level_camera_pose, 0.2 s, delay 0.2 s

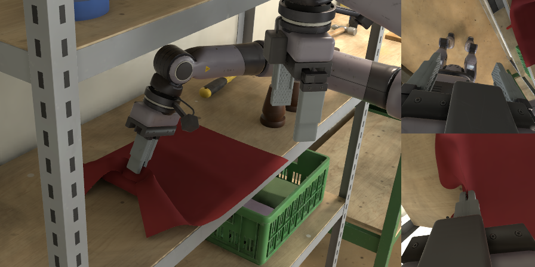R -93 610 972, -31 93 -20, 55 35 76, 2. L 141 358 717, 0 100 0, -18 0 98, 94. Camera 1621, 2 48 88, 100 -5 0
R477653493469593480555535576002 L535590429500600500482500598094

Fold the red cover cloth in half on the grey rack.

R487648507457583463549555567000
